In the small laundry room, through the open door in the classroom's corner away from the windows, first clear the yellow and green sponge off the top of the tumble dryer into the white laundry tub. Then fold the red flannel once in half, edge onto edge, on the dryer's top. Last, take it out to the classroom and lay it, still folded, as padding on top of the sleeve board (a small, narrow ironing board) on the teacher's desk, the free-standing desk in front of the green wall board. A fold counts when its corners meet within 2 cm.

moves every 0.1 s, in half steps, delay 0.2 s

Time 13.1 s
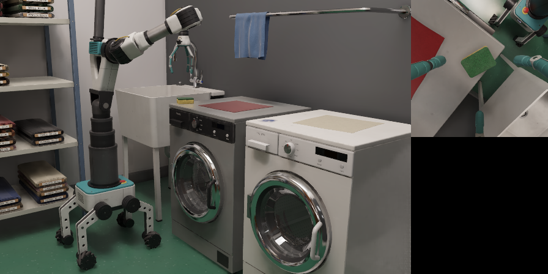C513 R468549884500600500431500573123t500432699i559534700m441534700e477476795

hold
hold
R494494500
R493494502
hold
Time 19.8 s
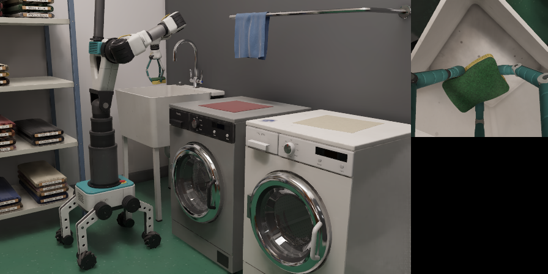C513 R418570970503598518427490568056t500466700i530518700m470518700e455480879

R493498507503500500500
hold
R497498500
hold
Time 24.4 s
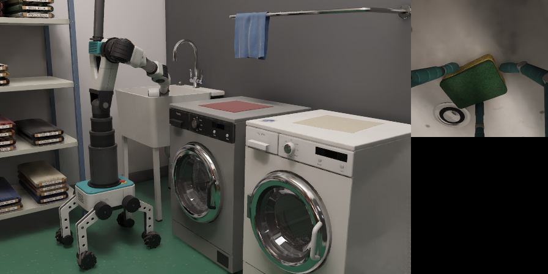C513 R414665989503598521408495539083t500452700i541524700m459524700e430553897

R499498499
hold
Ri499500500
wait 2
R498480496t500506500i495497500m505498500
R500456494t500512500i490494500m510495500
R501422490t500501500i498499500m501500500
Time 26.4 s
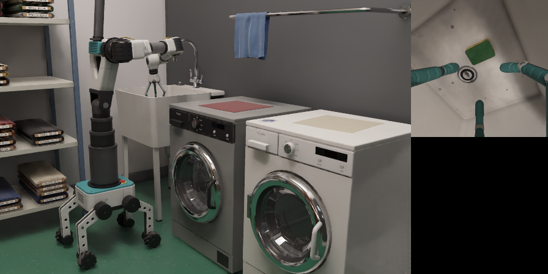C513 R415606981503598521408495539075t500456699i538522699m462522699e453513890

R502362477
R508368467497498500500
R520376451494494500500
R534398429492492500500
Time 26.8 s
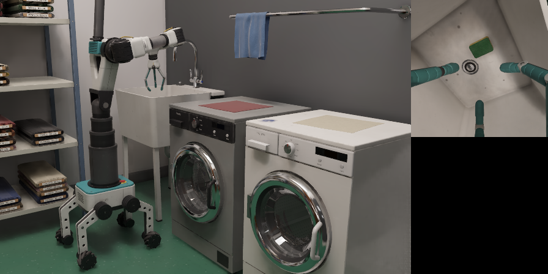C513 R415582978503598521408495539075t500456699i538522699m462522699e456500886

R549420410490488499500
R558442396489488501500e556466416
R565458389487486499500
R567466386486486501500
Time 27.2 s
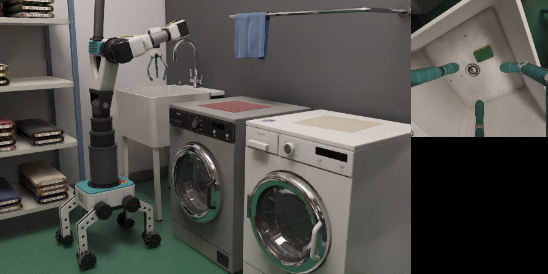C513 R421565965503598517406496535075t500456699i538522699m462522699e462490876

R567468386486484501500
R567468386486484501500
R566468387487484499500
R568470389487486499500
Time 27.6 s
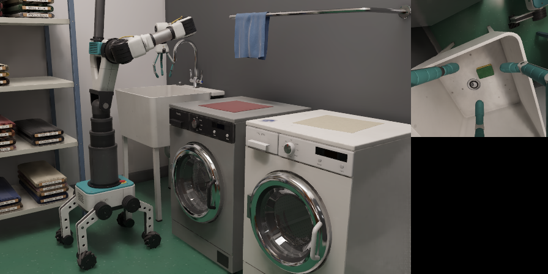C513 R433559945501599511404498527075t500456699i538522699m462522699e472486860

R568472389487486499500
R570480389487484499500
R575488390490482499500
R579498391493482499500e525514385
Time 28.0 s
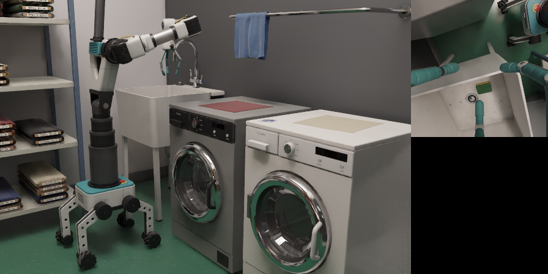C513 R445555925500600504402499518075t500456699i538522699m462522699e479486842

R583504392494482500500
R583510392496482499500
R584516395497482500500
R585516396499482499500
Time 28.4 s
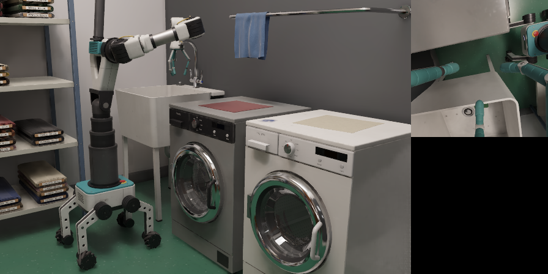C513 R459554906500600501400500507075t500456699i538522699m462522699e484488823

R586516398499480499500
R585516396499480499500
R584516398499480499500
R581516401499482499500e479530398
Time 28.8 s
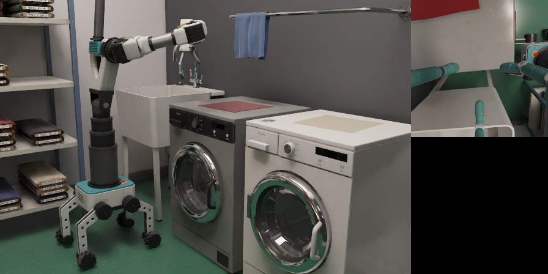C513 R474558888500600501400500496075t500456699i538522699m462522699e485494802

R576514409499484499500e477522409
R560510427499488499500e481522429
R542506447499490499500e484518448
R522504469
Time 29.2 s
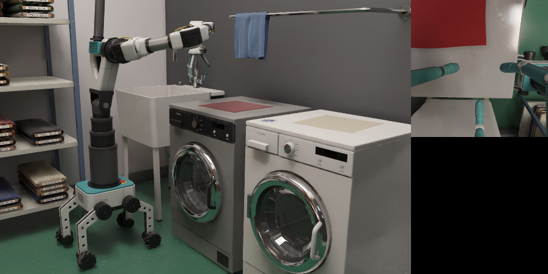C513 R488561871500600501401500485075t500456699i538522699m462522699e481499784

R509500487
hold
R497496500500500500500
hold
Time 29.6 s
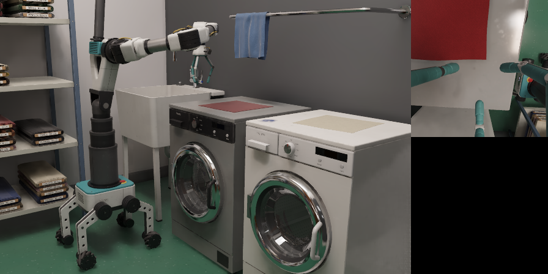C513 R493562865500600500402500482075t500456699i538522699m462522699e479501778

hold
R499514504t500505500i496497500m505497500
R503536508m509495500
R509568511t500505500i496497500m504497500
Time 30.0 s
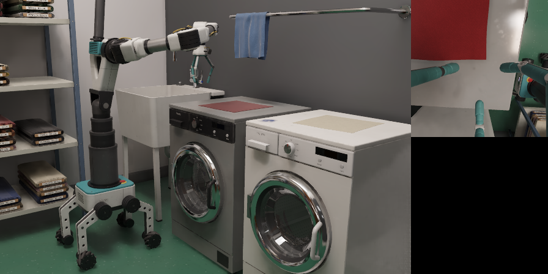C513 R493562865500600500402500482075t500456699i538522699m462522699e479501778

R513588512t500504500i496498500m504498500
R513596512t500504500i496498500m502499500
R512592511i496498500m505497499
R508574510t500510498i488493498m514492497e505522507
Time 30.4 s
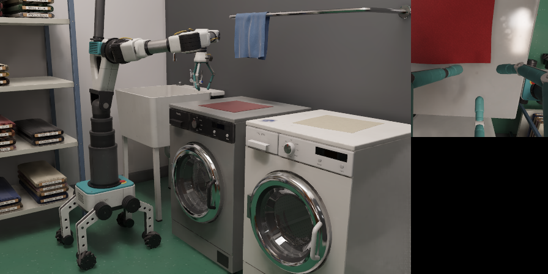C513 R495573867500600500402500482060t500463699i532518699m469518700e480505779

R503558505t500502500i497498500m503498500e501514501
R500544503t500498501i503502501m495503501
R499538501
R499536501
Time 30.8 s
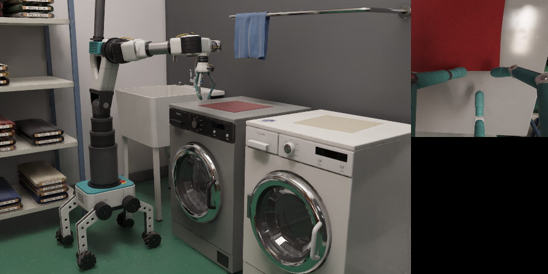C513 R496586868500600500402500482045t500469699i525514699m476514699e481509781

R497532500
R497520500
hold
hold
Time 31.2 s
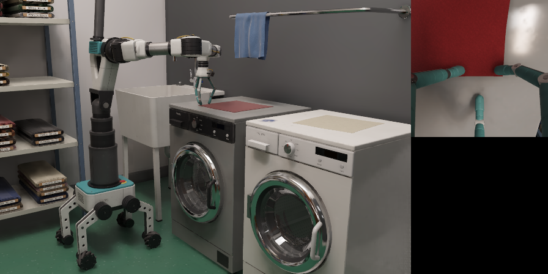C513 R497593868500600500402500482055t500466700i529517700m471517699e482511781

R499504499t500503500i498499500m502499500
R500502497t500505500i496498500m504498500
hold
R501502496t500505500i496497500m504498500
Rt500505500i497497500m504498500
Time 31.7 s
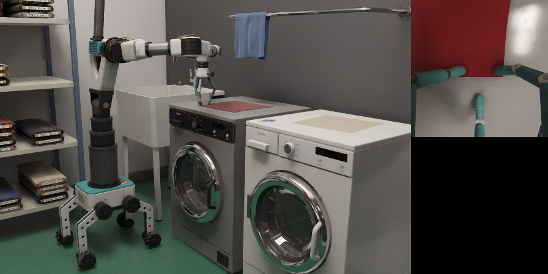C513 R497593868500600500402500482052t500468699i528517699m472516699e482511781

R500502494t500505500i497497500m504498500
R500502494t500505500i497497500m503498500
Rt500505500i497498500m503498500
R500502494t500505500i497498500m503498500
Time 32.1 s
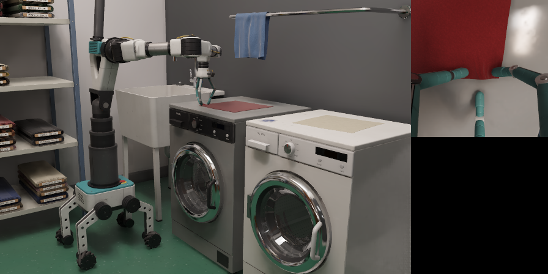C513 R497593868500600500402500482041t500473699i524515699m478513699e481511781

Rt500505500m503498500
R500502494t500505500i497498500m503498500
Rt500505500m503498500
R501502496t500505500i498498501m503498500
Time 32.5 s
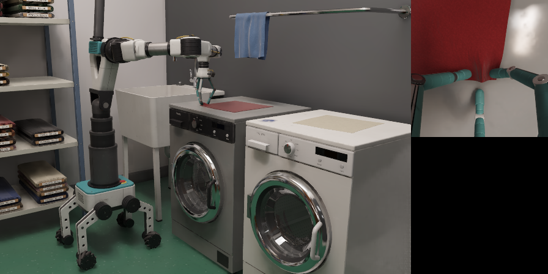C513 R498593867500600500402500482032t500479699i521513699m481511699e481511780

Rt500505500i498498501m503498500
R500502494t500505500i497497500m503498500
Rt500505500i497497500m503498500
R498504496t500505500i497497500m503498500
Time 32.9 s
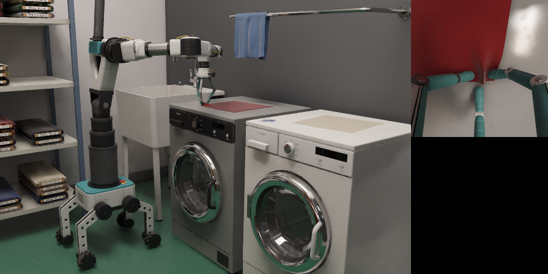C513 R498593867500600501402500482023t500485699i518511699m485509699e481511779

Rt500505500i497498500m503498500
Rt500505500i497498500m503498500
Rt500505500m504498500
Rt500505500i497498500
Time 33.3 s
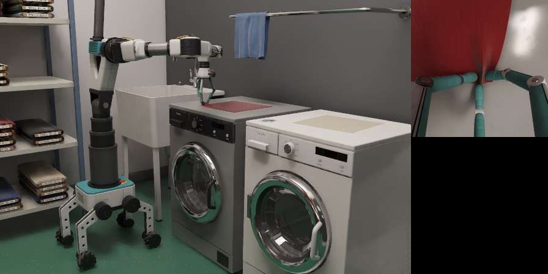C513 R499593866500600501402500482013t500490699i514509699m489506699e481511779

Rt500499500i497497501m504498500
Rm504497500
Rt500499500i496497500m505497500
Ri495497500m505498500
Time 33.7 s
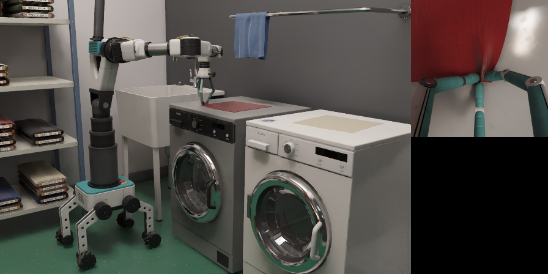C513 R499593866500600501402500482008t500493700i512508700m492505700e481511779

Ri499499500m506497500
R499494499m507497499
R500476497i498499499m504499498
R509454487t500507498i490494497m511495495
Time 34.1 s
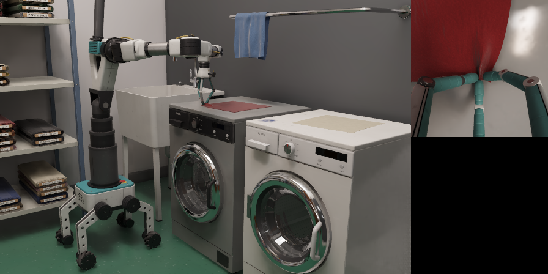C513 R498593866500600500402500482006t500491700i511507700m494502701e481511779

R520430472t500514495i482490493m517491491
R534420456t500517493i478488490m522488489
R545422444501500501500
R557436433503500503500
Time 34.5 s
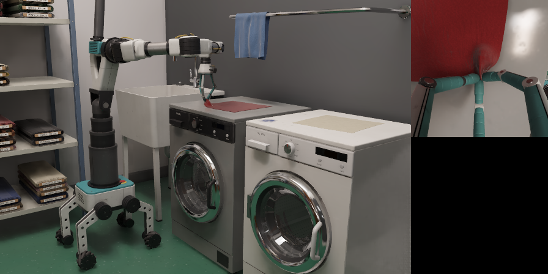C513 R501585863500600500402500482001t500493699i509505699m496501700e480510777

R564450426506500505500
R568468416510500509500
R570486410516500515500
R567504407522500520500
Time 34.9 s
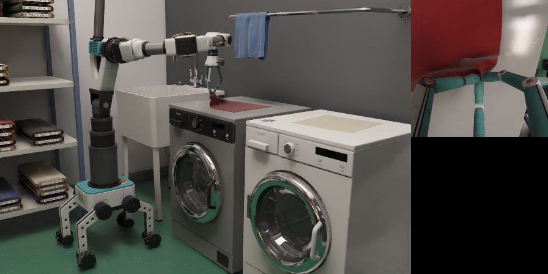C513 R511575852498600503402498482001t500494699i509505699m497501700e476509770

R564520407527500524500
R555524418527500521500
R542522433522500517500
R526514456516500512500
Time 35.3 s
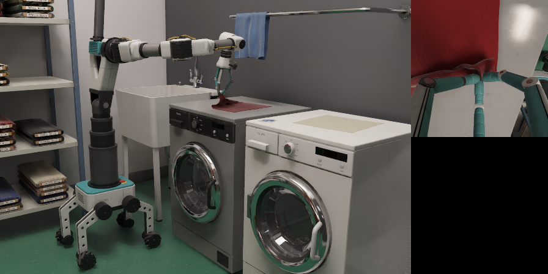C513 R522576837485598516403488481001t500494699i509505699m496501700e471512761

R512506478
R502502491
hold
hold
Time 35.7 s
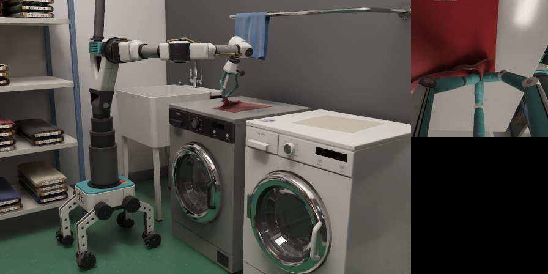C513 R526579830478594525404483479001t500494699i509505699m496501700e469515758

hold
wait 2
R495496503
hold
R495496503
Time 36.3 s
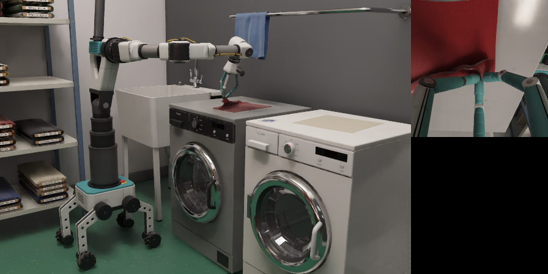C513 R526579830479594525404484479001t500494699i509505699m496501700e469515758

hold
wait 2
R508504488506502505500e506498505
R519514476512502511500
R533526460521500519500
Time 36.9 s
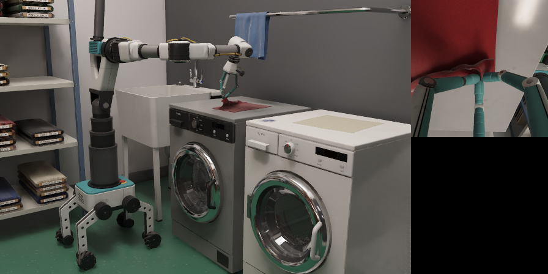C513 R526579830479594525404484479001t500494699i509505699m496501700e469515758

R541534451527500521500
R544538445528500523500
R544536445528500523500
R538530451524500519500
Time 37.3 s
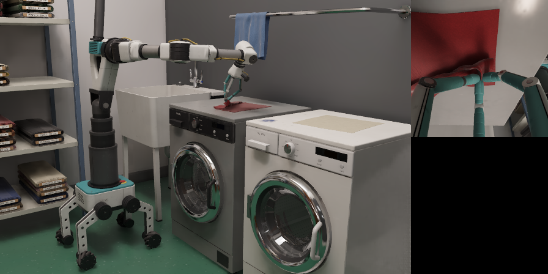C513 R530582825470589535405477478001t500494699i509505699m496501700e471516760

R531524463519500515500
R516514479
R504506490504500504500
hold
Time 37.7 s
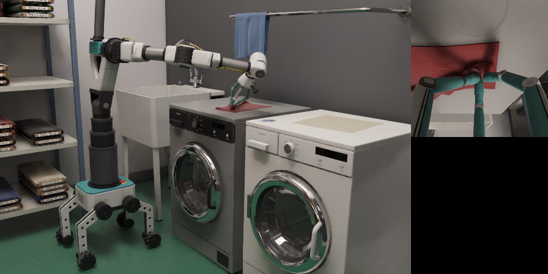C513 R537587818460578547409469474000t500494699i509505699m496501700e476522769

hold
hold
hold
hold
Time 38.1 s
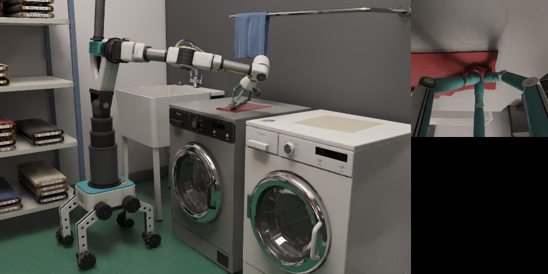C513 R538588816458576549409468473001t500494699i509506699m496501700e478524772

hold
R493496502
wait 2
R494498500
hold
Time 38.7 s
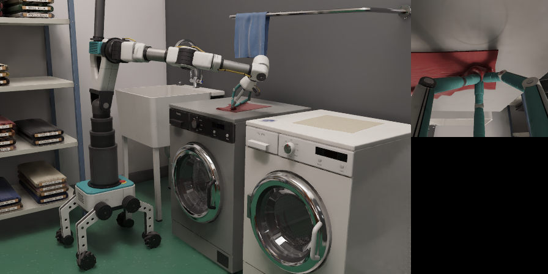C513 R538588816458576549409468473001t500494699i509506699m496501700e478523772

hold
Rt500512495i483490492m518490490
Rt500497498i497498497m502500496
Rt500481500i513507500m483510499
Rt500476501i518510501m477514500
Rt500480502i518510502m479513502
Rt500492501i508505501m491506501
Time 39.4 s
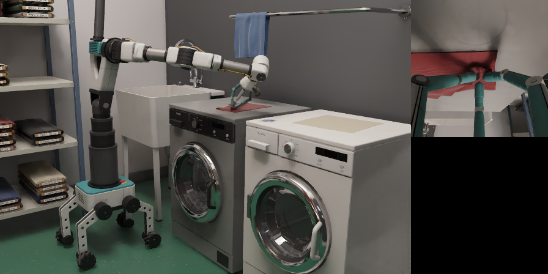C513 R538588816458577549409468473022t500481698i515509698m487507698e478523772

Rt500499500
hold
Ri502500500
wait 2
R502484491t500494501i507503501m495503500
R509472484499502499500t500489500i513507500m490505500
R514454478493506496500
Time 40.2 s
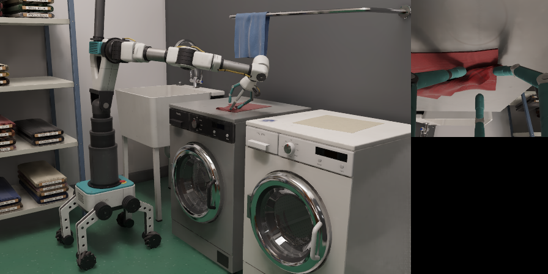C513 R538588816458576549409468473050t500469699i527516699m473516700e478523772

R512446478485510492500i504502500
R502446486478516488500t500499500i498500500m499501500
R491456498474522487500
R482468508470524486500
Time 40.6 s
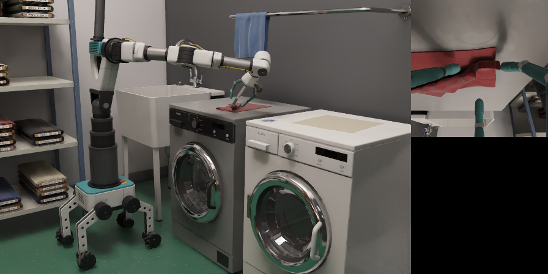C513 R541583813461579547408468477073t500458699i539522699m463521700e478521772

R478474515468524485500
R477476520468524485500i500499500
R476478521469524483500
R477478520471524485500
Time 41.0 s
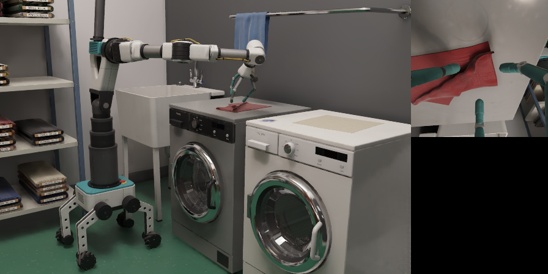C513 R540578813473589537404473494072t500458699i537522700m463521700e472515762

R477478520471524485500
R477478520470524486500
R477480520468524485500
R480482520471524485500
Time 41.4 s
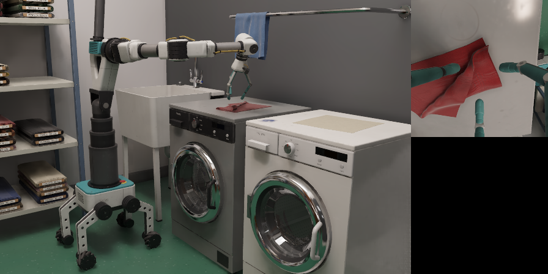C513 R538575815486596523402483512072t500458699i537521700m463521700e468513757

R481482518474522487500e506484508
R485486514480516490500e508486510
R488488511485512492500e508488510
hold
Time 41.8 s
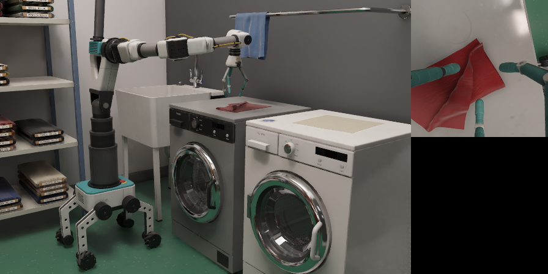C513 R535573817497600507404495528072t500458699i537521700m463521700e468511756

R495494503496504499500
hold
hold
hold
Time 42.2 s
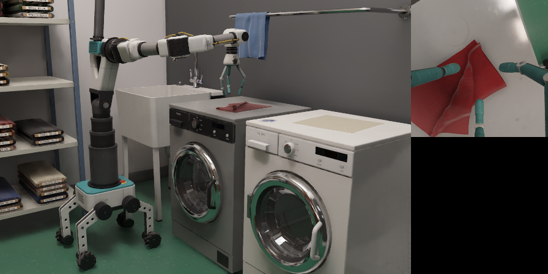C513 R534571818500600501406500533072t500458699i537521700m463521700e468509757

hold
hold
R497498500
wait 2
R487512496500494500500i499500500m501500500
R475526491500490500500t500505500i493496499m507496499
R462546485500484500500t500502500i498499500m502499500
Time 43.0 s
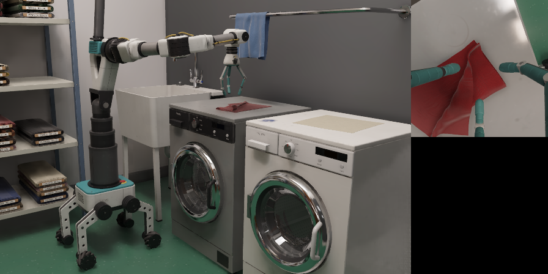C513 R534572818500600500406500534072t500458699i537521700m463521700e469509758

R457558483500484500500t500503500i496498500m504498500
R465564485500486500500t500501500i500500501m499500500
R478560488
R495546490
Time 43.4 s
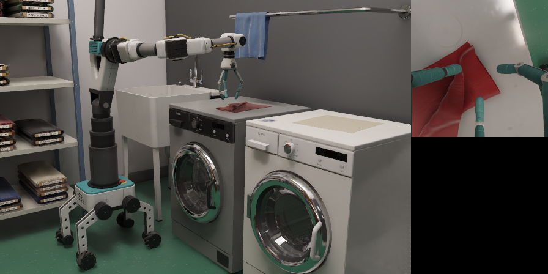C513 R530578816500600500404500526064t500461699i533519699m467519699e465512754

R507534490
R513524485
R515522484
R512520487
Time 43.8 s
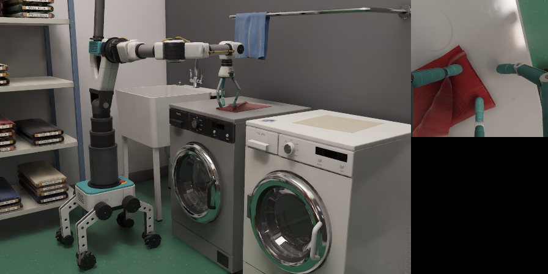C513 R528588814500600500403500523064t500462699i533519700m467519699e464514751

R507520493
hold
R499506499
Rm500500501
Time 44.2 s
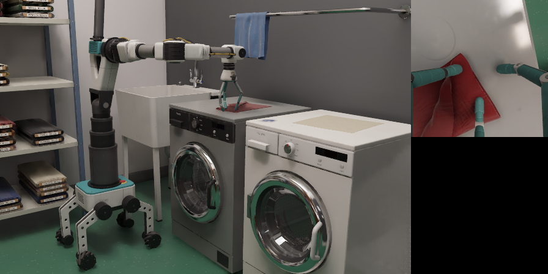C513 R531592811500600500403500523064t500462699i533519700m467519699e464515752

Rt500499501
Rm500499501
Rt500498501
Rt500505500i494497499m504497500
R500504500t500511500i490494500m509494500
R500504503t500512500i489494500m510494500
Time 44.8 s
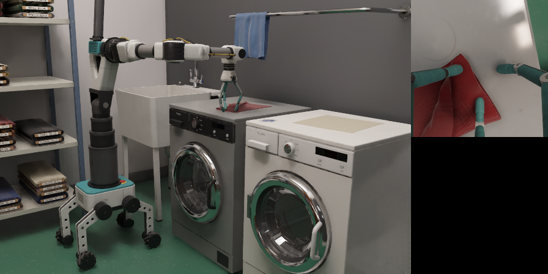C513 R531592811500600500403500523063t500462700i533519700m467520699e464515752

R500504503t500512500i490494500m510494500
R500504503t500512500i489494500m510494500
Rt500512500i489494500m510494500
R500504503t500512500i495497500m510494500
